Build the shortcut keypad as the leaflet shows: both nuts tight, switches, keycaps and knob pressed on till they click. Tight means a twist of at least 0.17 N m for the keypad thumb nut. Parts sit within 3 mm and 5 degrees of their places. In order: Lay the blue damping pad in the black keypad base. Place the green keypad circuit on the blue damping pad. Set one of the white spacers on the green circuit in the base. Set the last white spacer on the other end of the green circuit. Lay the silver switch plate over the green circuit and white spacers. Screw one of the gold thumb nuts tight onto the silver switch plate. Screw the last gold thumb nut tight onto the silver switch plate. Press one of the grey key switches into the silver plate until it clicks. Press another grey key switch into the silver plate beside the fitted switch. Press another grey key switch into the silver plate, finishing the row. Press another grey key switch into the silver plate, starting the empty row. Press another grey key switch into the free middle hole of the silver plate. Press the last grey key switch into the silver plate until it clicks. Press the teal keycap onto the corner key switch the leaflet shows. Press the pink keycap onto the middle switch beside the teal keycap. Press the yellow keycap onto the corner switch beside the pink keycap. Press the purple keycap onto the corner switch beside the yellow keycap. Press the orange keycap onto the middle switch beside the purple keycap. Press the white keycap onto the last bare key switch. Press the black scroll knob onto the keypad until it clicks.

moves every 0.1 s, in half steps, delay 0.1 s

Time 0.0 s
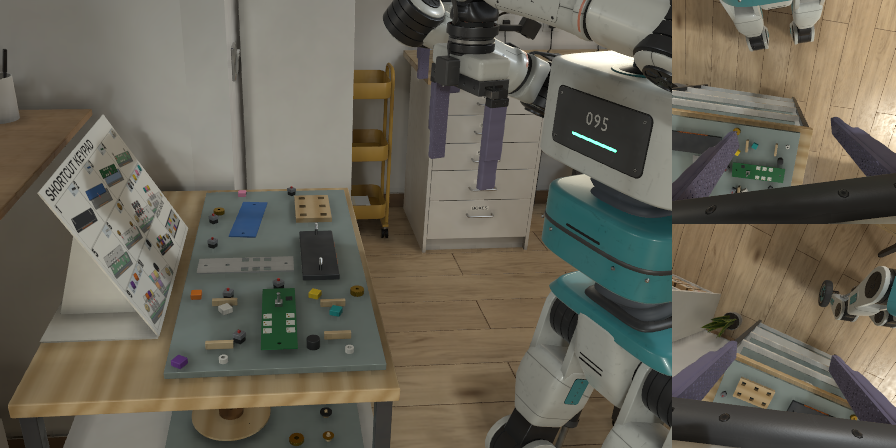C525 R552591623500600498535498406128e530546554 L543591487500600499538499408128e587535428

hold
B500500497
B500500491
B500500482
B500500473
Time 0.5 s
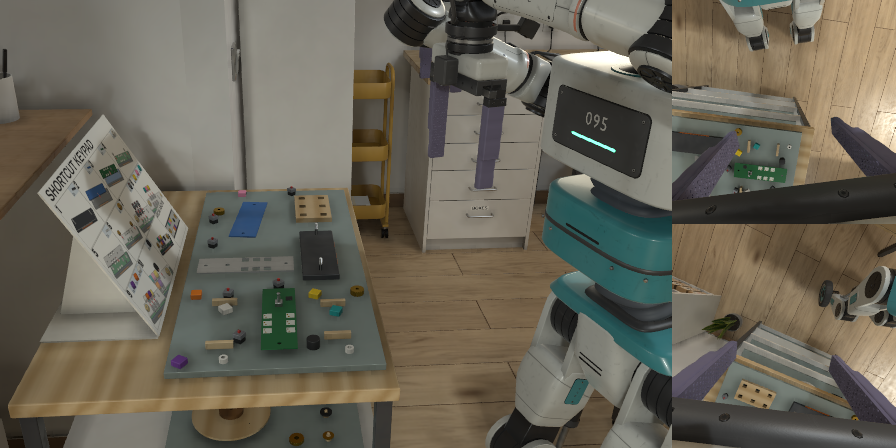C525 R553591624500600498534498406128e531546555 L542591488500600499537499407128e586535428

R501500502 B500500464
L501500502 B500500456
R503500501 B500500448
B500500442
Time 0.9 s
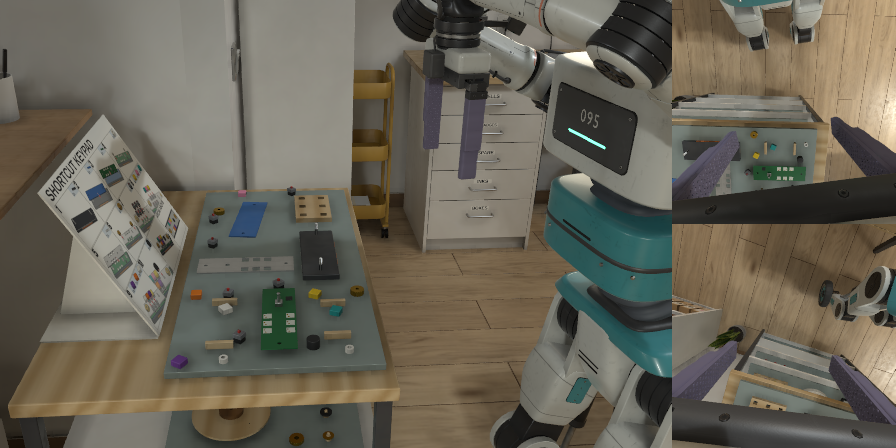C525 R568590633500600498522498402128e535546566 L539591500500600499525499403128e577535433

L499500503 B500500436
B500500431
B500500427
B500500424
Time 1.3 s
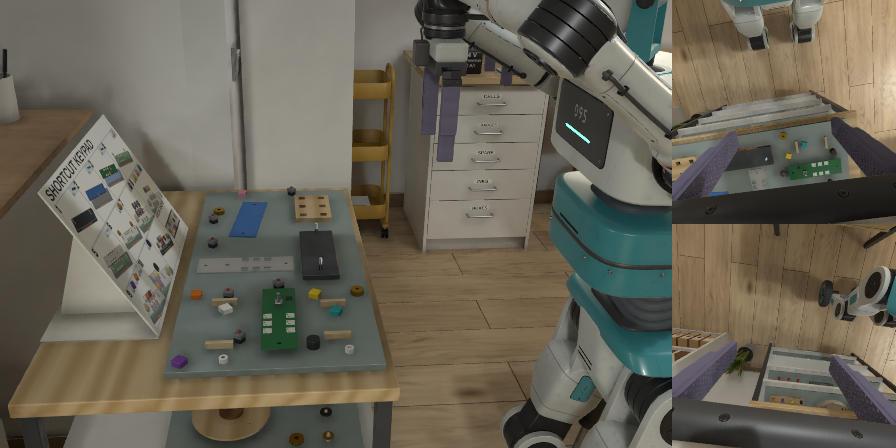C525 R593591644499600498501498400128e547546584 L538591519500600499505499400128e561535446

B500500421
B500500420
B500500421
B500500422
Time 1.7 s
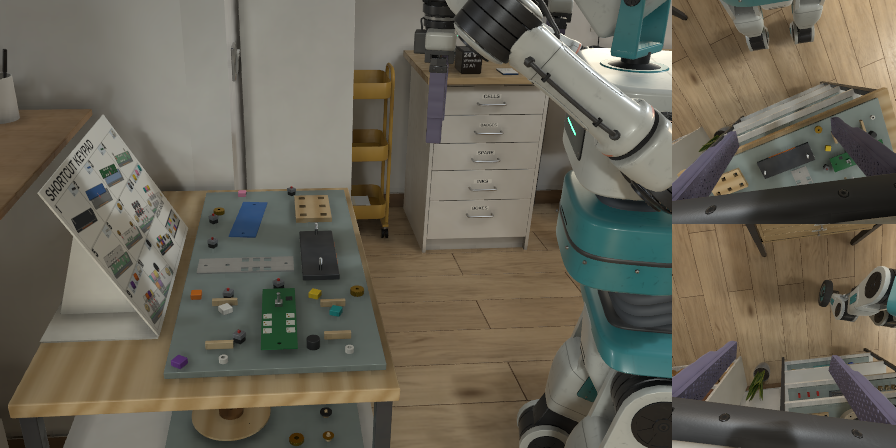C525 R625591649498600498477498403128e565546602 L541591542499600499480499402128e546535465

R502500499 B500500424
B500500427
R500500500 B500500431
B500500436
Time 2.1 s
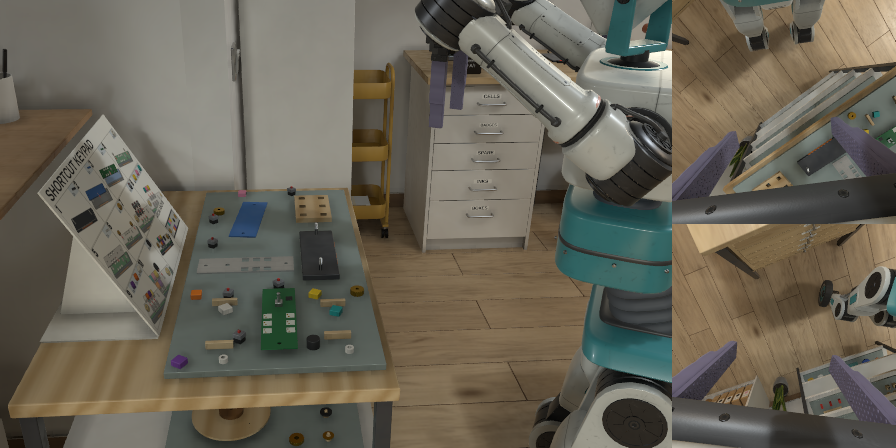C525 R656591647498600499455498411128e587546616 L549591562499600499458499409128e536535487

B500500442
B500500449
L499500498 B500500457
R498500501 B500500465
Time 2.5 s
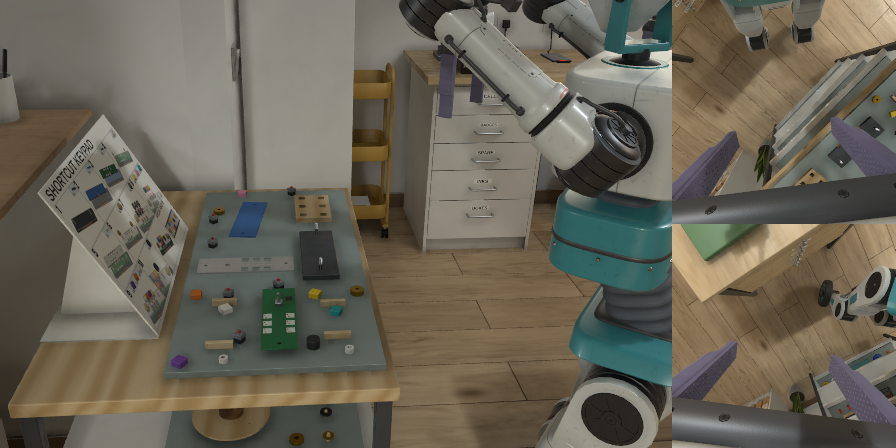C525 R678591641498600499441498420128e606546622 L558591576499600499443499418128e532535505

B500500473
B500500482
B500500491
R498500501 L497500499 B504500497
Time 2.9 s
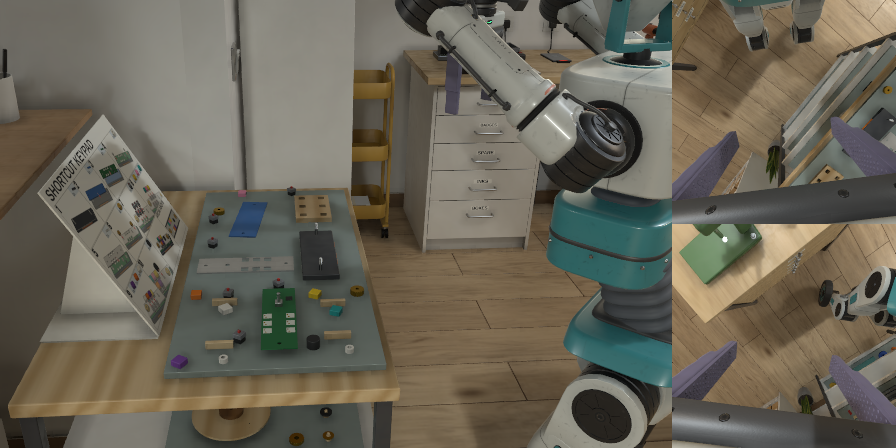C525 R687591638498600499435498424128e615546624 L563591581499600500437499422128e532535513

B514500500
R496500501 B527500501
B540500500
L497502503 B550500500
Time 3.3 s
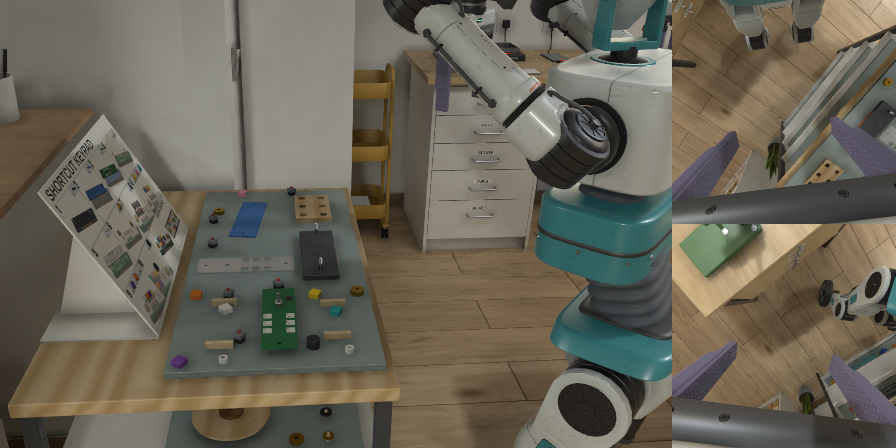C525 R680591643498600499435498424128e610546628 L556591586499600500437499422128e527535517

B556500500
B560500500
B561500500
B558500500
